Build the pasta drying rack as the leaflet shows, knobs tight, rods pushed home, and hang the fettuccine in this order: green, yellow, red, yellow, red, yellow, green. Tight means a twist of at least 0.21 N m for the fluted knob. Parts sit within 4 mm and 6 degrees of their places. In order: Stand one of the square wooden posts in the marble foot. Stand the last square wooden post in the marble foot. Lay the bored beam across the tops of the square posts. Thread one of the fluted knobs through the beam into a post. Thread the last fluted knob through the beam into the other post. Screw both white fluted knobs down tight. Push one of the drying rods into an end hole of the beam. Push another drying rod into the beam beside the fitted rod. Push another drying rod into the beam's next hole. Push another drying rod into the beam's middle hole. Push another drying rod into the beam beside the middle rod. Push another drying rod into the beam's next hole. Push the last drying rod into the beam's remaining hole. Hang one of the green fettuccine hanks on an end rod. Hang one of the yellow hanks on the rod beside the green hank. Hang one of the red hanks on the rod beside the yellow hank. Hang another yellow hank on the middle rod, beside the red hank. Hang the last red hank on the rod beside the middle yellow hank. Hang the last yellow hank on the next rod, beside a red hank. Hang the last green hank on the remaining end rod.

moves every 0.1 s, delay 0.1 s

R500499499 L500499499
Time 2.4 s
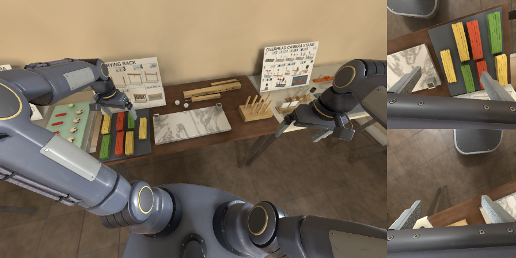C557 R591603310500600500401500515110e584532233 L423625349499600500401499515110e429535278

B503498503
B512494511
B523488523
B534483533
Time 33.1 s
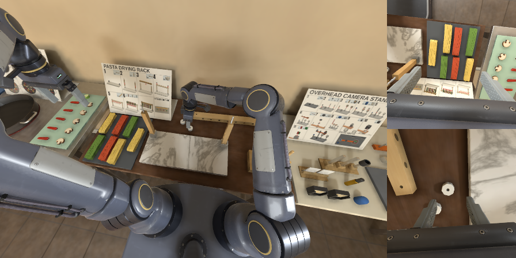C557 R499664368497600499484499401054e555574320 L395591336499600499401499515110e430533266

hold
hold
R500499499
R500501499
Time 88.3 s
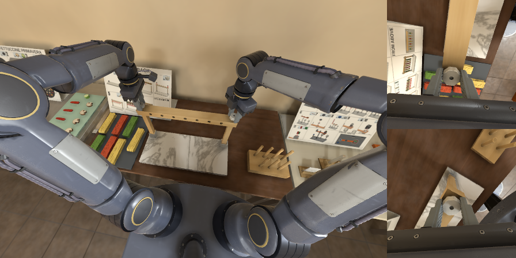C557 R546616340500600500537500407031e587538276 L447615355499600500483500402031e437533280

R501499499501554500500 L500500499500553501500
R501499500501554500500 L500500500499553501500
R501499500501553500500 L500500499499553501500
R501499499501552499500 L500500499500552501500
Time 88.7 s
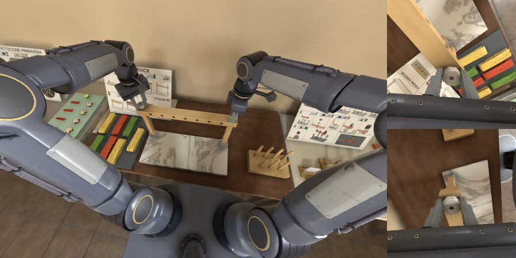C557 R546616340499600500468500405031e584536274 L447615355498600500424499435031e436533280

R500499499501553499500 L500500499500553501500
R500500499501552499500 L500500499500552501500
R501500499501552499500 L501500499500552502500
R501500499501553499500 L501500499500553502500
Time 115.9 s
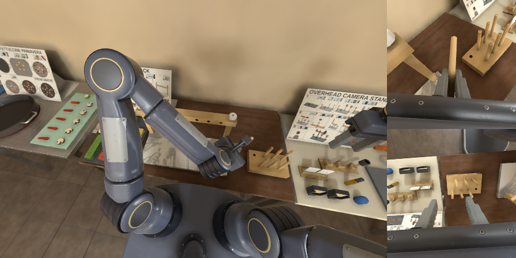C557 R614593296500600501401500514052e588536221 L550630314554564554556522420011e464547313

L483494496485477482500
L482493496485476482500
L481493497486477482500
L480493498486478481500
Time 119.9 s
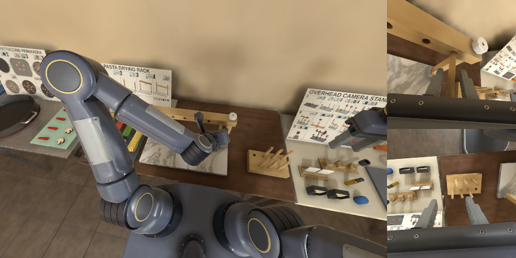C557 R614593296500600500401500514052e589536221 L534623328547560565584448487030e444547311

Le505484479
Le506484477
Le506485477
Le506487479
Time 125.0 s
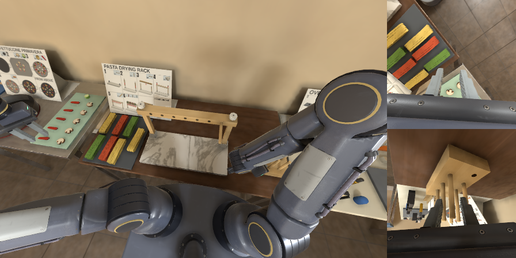C557 R584655308566570526464500593032e571540287 L367609311500600499421499439030e388571240

R507504501
R513509503
R516514504
R517516505
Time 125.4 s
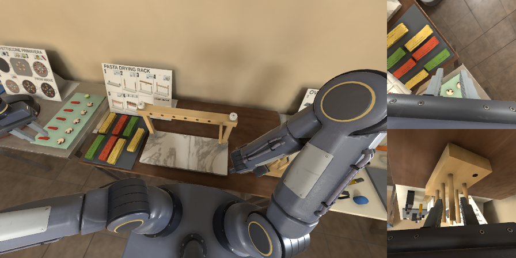C557 R587656309567570526464500593032e573541289 L367609311500600499421499439030e388571240

R514514504e516515514
R510509503e525515509
R505504501e517509504
R502501500501500500500
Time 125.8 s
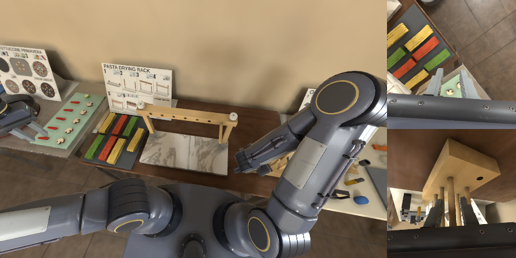C557 R592662311567570525464501593032e579547295 L367609311500600499421499439030e388570240

hold
R501500499500500500468
hold
hold
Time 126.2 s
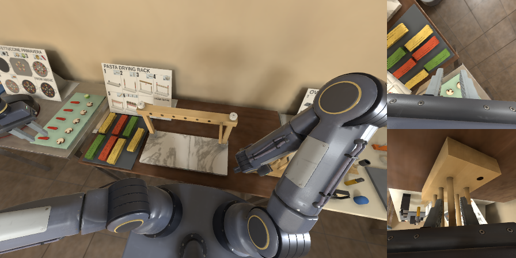C557 R593662311567570526464500593032e580547295 L367609311500600499421499439030e388570240

hold
hold
hold
R500498499
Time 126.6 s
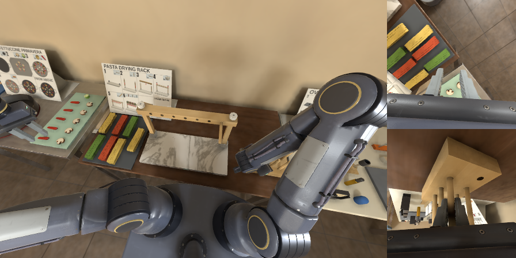C557 R593662311567570526464500593011e580547296 L367609311500600499421499439030e388570240

R500493499
R500488499
R501483499
R501480499
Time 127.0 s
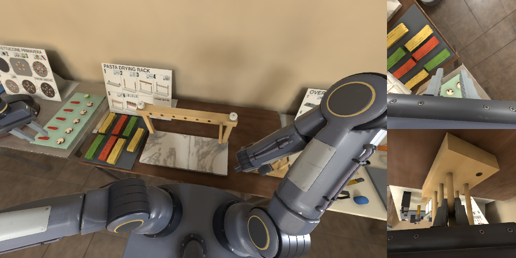C557 R592660311567570526464500593011e581545292 L367609311500600499421499439030e388570240

R501483499
R501488499
R501494499
hold
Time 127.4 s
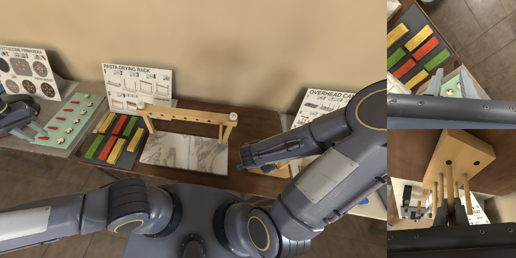C557 R592652311566570526464500593011e582539282 L367609311500600499421499439030e388570240

hold
R498491500498496500500
R494481500495491500500
R485472499491484499500
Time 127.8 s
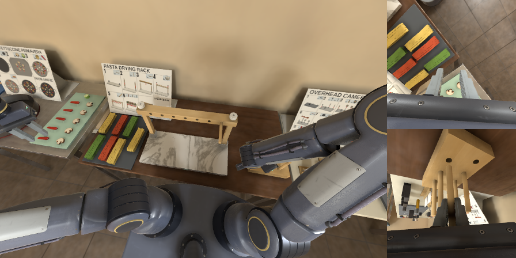C557 R591649311565571527460502591011e582538279 L367609311500600499421499439030e388570240

R476468499488478497500
R471468500486473496500
R472473500486472496500
R472476500486471495500
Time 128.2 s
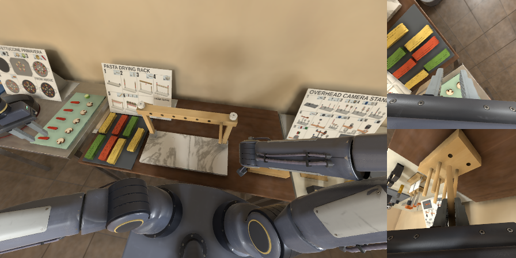C557 R581636311558573535432520570011e584532261 L367609311500600499421499439030e388570240

R473478499487471495500
R473479499488471494500
R474480500489471493500
R474481500489470492500
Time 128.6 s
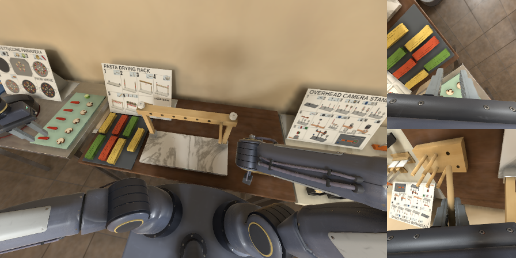C557 R568627311547576544412536531011e586532247 L367609311500600499421499439030e388570240

R475482500490469491500
R476482500491470491500
R476482500492470490500
R477483500493471490500
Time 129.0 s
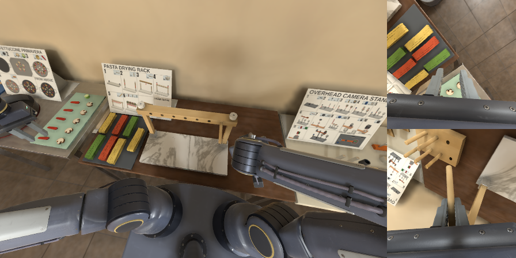C557 R557619311536578552415550484011e588533239 L367609311500600499421499439030e388570240

R477483500494470489500
R478483500495470489500
R477482500496470488500
R477483500497471488500
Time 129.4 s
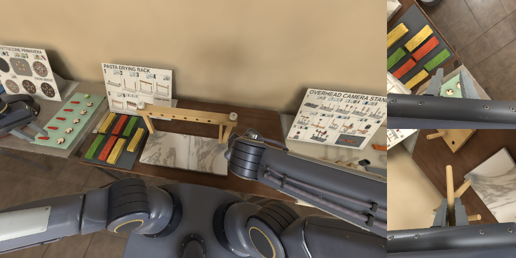C557 R547612311524577559440559446011e590534235 L367609311500600499421499439030e388570240

R476482500497470487500
R476483500498470486500
R476484499500471486500
R474485499501472486500
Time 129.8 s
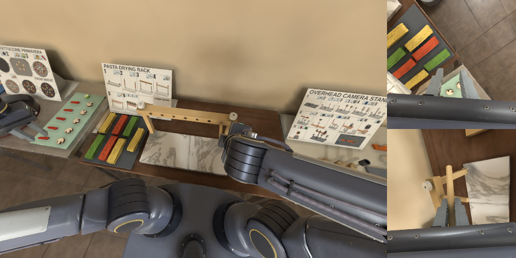C557 R536604311512576564482565426011e591535233 L367609311500600499421499439030e388570240

R472486499502471486500
R470491499503471485500
R470498499504472485500
R476511499504473485500
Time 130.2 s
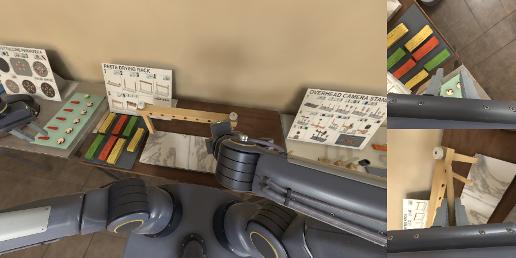C557 R523599310499572569529567431011e591534236 L367609311500600499421499439030e388571240

R484524499505473484500
R491532501507473484500
R497536503507474485500
R501538510508476485500
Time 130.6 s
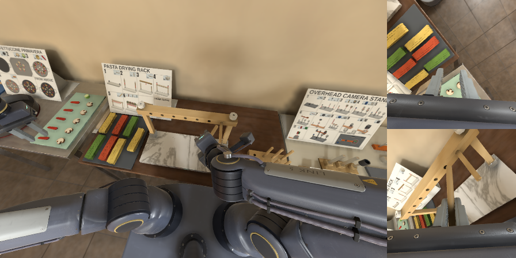C557 R516610311487567573567560457011e587532242 L367609311500600499421499439030e389570240

R502536516508478486500
R502525517505484490500
R503511515503491494500
R503502509
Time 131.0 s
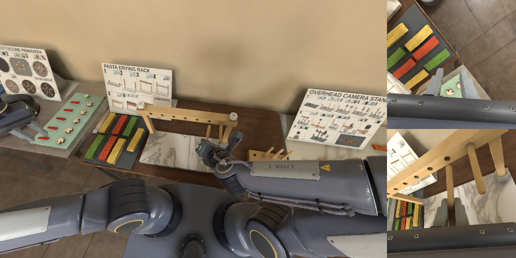C557 R516623317478564574586548484011e581531253 L367609311500600499421499439030e389570240

R502500503501499500500
hold
hold
R502500505500500500500
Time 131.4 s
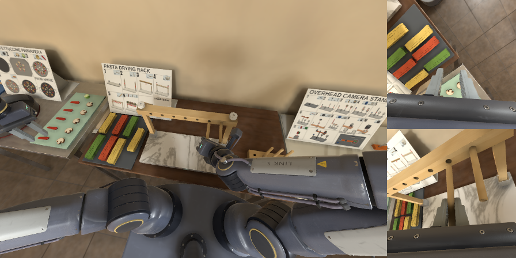C557 R517623319477563574587548486011e581531254 L367609311500600499421499439030e389570240

R503501509499499500500
R503501510
R503500509
R503500508
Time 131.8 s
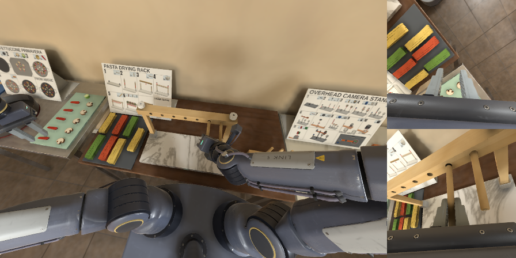C557 R517624322476564573587548487011e581531255 L367609311500600499421499439030e389570240

R502499506
R502500506
hold
hold
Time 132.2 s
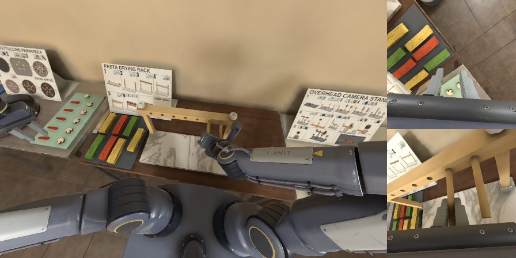C557 R518624325476564574587548487011e581531257 L367609311500600499421499439030e389570240

hold
R502500505
R503500511
R503500513
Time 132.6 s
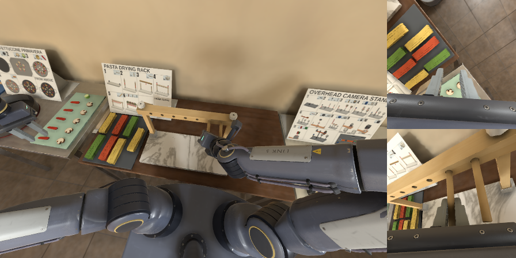C557 R518624327476564573587548487011e581531257 L367609311500600499421499439030e389570240

R503499511
R502499507
R502499504500500500519
hold
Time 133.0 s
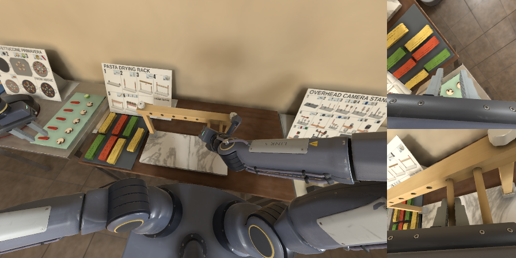C557 R518624331476564573587547487011e581531260 L367609311500600499421499439030e389570240

R501500502
hold
hold
hold
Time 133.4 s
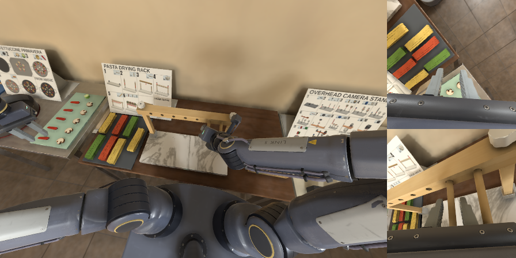C557 R518624331477564573587547486030e581531260 L367609311500600499421499439030e389570240

hold
R501499499
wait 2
R503493492
R506487484500500500505
R508481477500502501500
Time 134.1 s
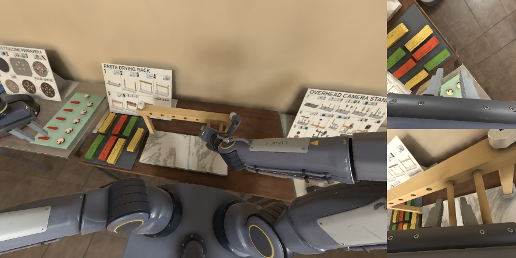C557 R519623330477564573587547486030e581531257 L367609311500600499421499439030e389570240

R509477475499505503500
R510470476496512508497
R509466480493518512500
R507464486491522515500
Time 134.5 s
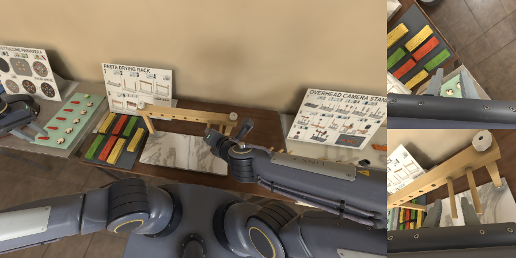C557 R522615322479564574584550481035e589533239 L367609311500600499421499439030e388570240

R506465492491526516507
R511475497492526516500
R519489500494525515500
R526501502495526515500
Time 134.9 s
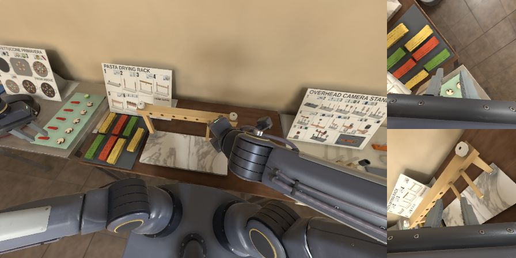C557 R526599316490570571556563446032e592535231 L367609311500600499421499439030e389571240

R528511502495528515500
R527516501496529515500
R525517501497530515500
R524518500498529514500
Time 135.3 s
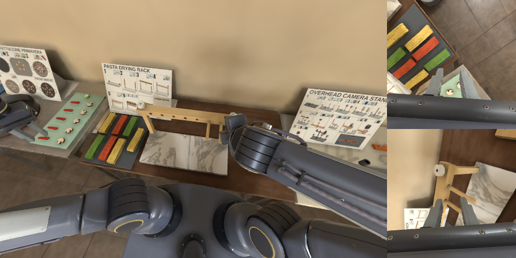C557 R536603317502574567513566426032e592535229 L367609311500600499421499439030e388571240

R523518501500529514500
R522519501501530514500
R521519500501531514500
R521519500502531513500
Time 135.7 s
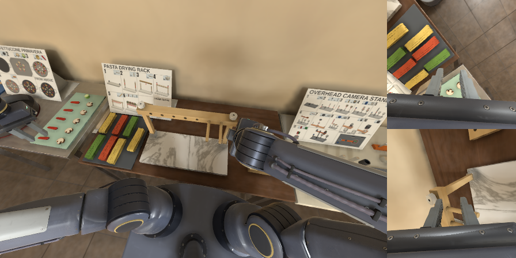C557 R546611318515577563467563430032e590534232 L367609311500600499421499439030e388571240

R521518500504531512500
R521518500505531512500
R521518500505531512500
R521518500506530511500
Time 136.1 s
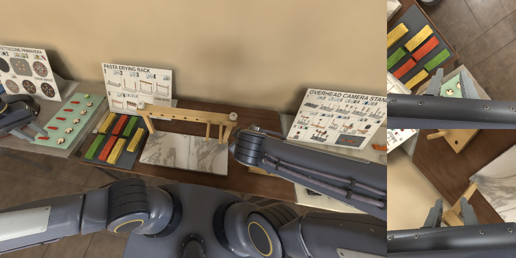C557 R555619318528578556429556458032e588532240 L367609311500600499421499439030e388571240

R521517500507530510500
R522518499508530510500
R522519499510531509500
R522519499511531508500
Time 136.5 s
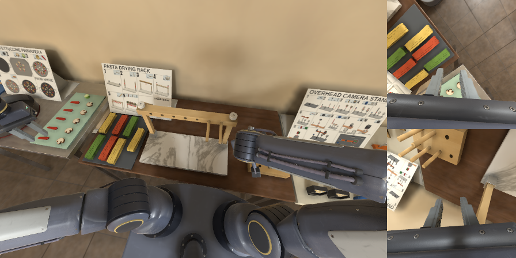C557 R564627319539578549411545500032e586532249 L367609311500600499421499439030e388571240

R522520500511530508500
R523520500511529507500
R524521500513530506500
R525522500514530506500
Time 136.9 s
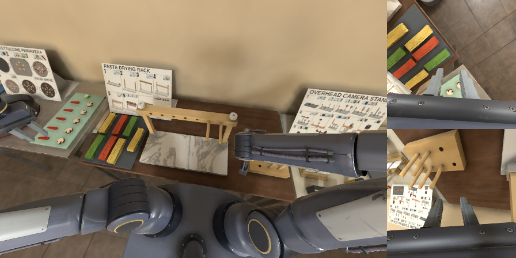C557 R573635319551576540417531546032e584533261 L367609311500600499421499439030e388570240

R526524500514529505500
R529526501515528504500
R530527502515526503500
R526524502512520502500
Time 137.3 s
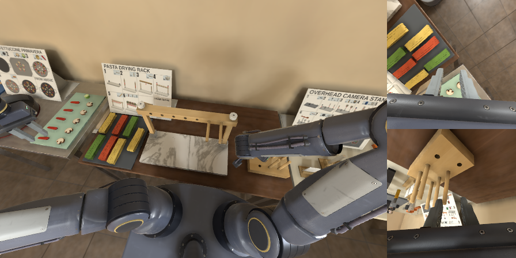C557 R583644319560573532440515579032e582537276 L367609311500600499421499439030e388570240

R518517503508513501500
R509508502504506501500
hold
hold
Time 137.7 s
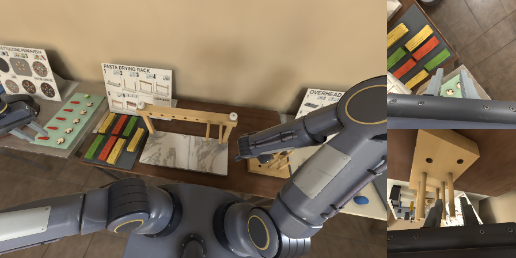C557 R592654321566570526463500593032e582542286 L367609311500600499421499439030e388570240

R501500499500500500500
hold
R505504500
R510509502
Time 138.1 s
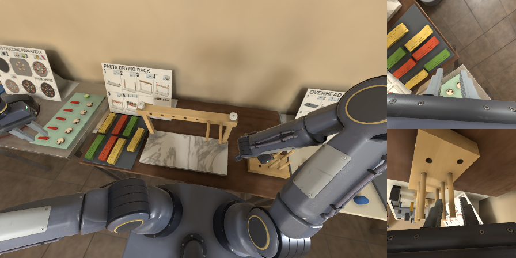C557 R593654321566570526463500593032e583542286 L367609311500600499421499439030e388570240

R514514504
R516517505
R514515504
R511510503500500500500
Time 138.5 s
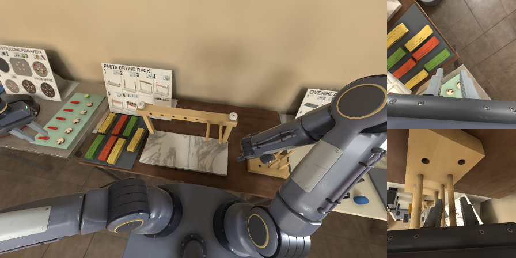C557 R597658322566570526463500593032e585545291 L367609311500600499421499439030e388570240

R506505501
hold
R501500499
R501500499500500500468
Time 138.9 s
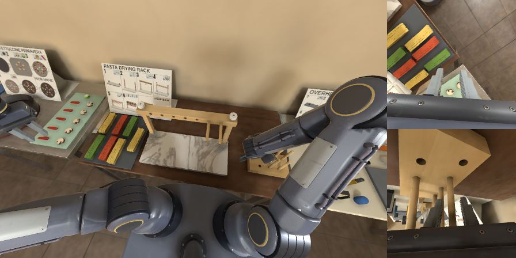C557 R600662324566570526463500593032e586548293 L367609311500600499421499439030e388570240

hold
hold
hold
hold
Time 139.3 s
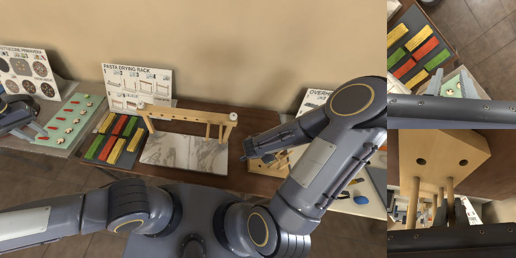C557 R601662324566570526463500593012e586548293 L367609311500600499421499439030e388570240

hold
R500499499
R500494499
R501489499
R501484499
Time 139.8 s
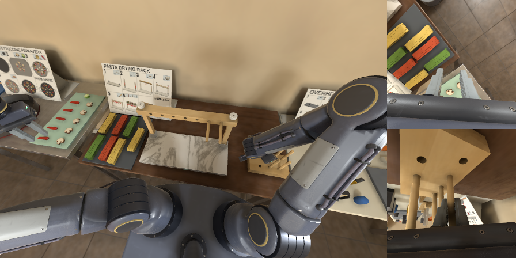C557 R600661324566570526463500593011e586547292 L367609311500600499421499439030e388570240

R501480499
R501482499
R501486499
R501492500
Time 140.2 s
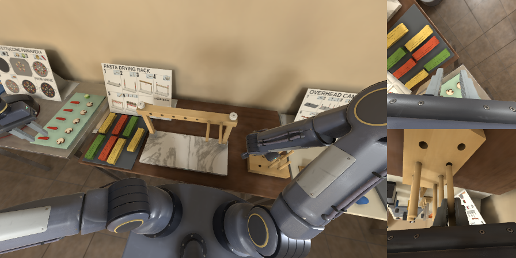C557 R601653324566570526463500593011e586542284 L367609311500600499421499439030e388570240

hold
hold
hold
R497491499498497500500
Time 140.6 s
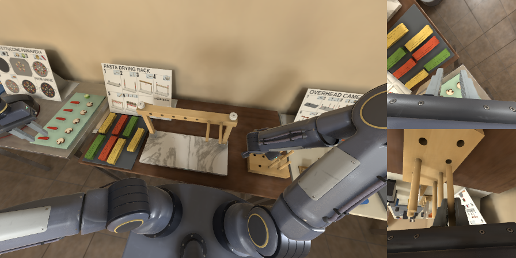C557 R601652324566570526463500593011e586541282 L367609311500600499421499439030e388570240

R492480498495492499500
R481471496492485499500
R470467495488478498500
R463468495486474497500
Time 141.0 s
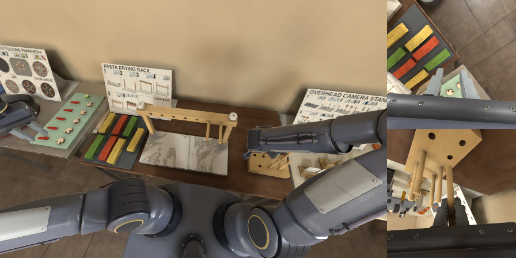C557 R596645323564572529452507588011e585536273 L367609311500600499421499439030e388570240

R461472496486472496500
R462476496486471495500
R465480496487471494500
R466481496487470494500
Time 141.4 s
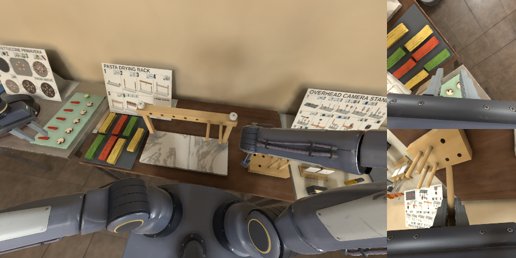C557 R578631321553575539420529553011e585532258 L367609311500600499421499439030e388570240

R466481496488470493500
R468482496489470492500
R469483496490470492500
R470483496491470492500
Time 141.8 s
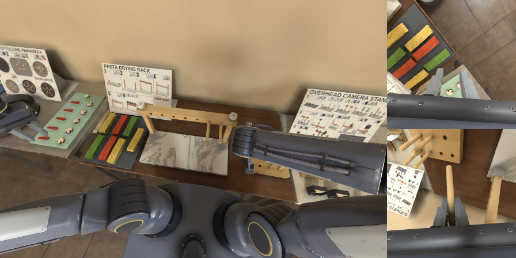C557 R563623320542577548411544508011e585532250 L367609311500600499421499439030e388570240

R469483496492469490500
R470484496493470489500
R470483497494470489500
R471482497495470489500
